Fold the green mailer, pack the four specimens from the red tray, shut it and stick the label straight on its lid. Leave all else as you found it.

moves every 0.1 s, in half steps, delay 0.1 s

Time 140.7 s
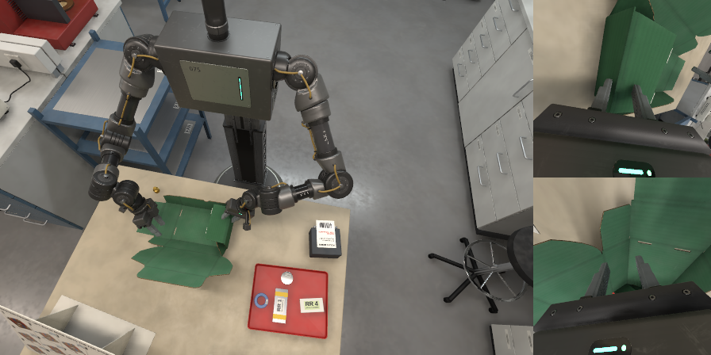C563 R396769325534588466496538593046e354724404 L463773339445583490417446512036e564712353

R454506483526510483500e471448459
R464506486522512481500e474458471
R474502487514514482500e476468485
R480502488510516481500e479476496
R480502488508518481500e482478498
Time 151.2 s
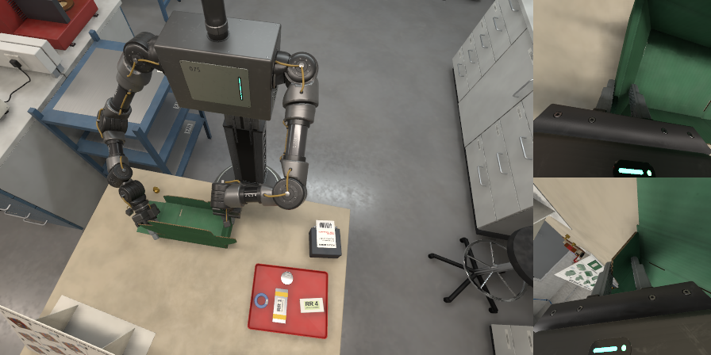C563 R392781322542559431514571569032e343725428 L463783339495598483401497514027e523697335

hold
hold
hold
hold
hold
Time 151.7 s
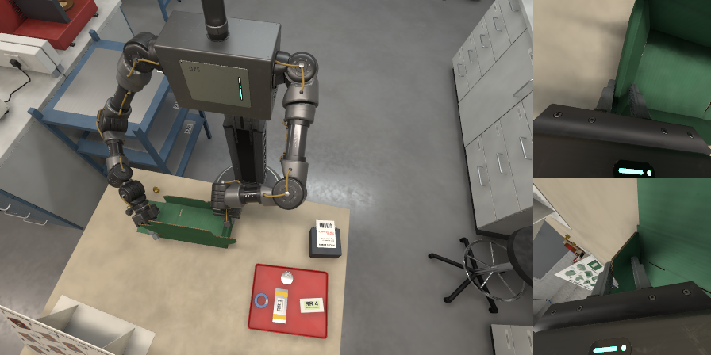C563 R392781322542559431514571569032e343725428 L463783339495598483401498514026e523697335

L504508500
L502514500500500498500
L502520500e490498499
L504522500e488496497
L504524500500500498500e490496499
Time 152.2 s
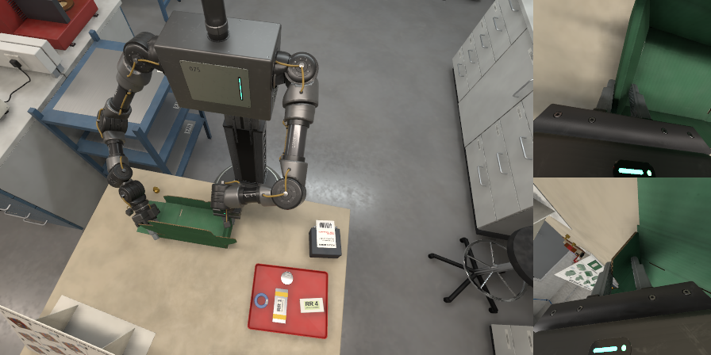C563 R392781322542559431514571569032e343725428 L464785339496598482401498514026e522696335

L504524500
L504522498500500498500
hold
L502510498
L502508500500498498500
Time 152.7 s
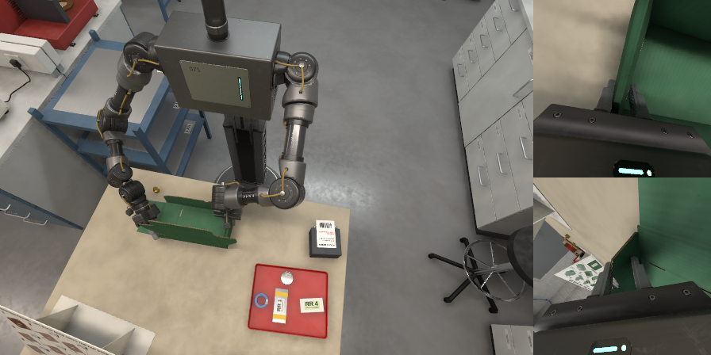C563 R392781322542559431514570569032e343725428 L464788339496598482401499514026e521697336

hold
hold
hold
L502502500500500500490
L504504500500500500490
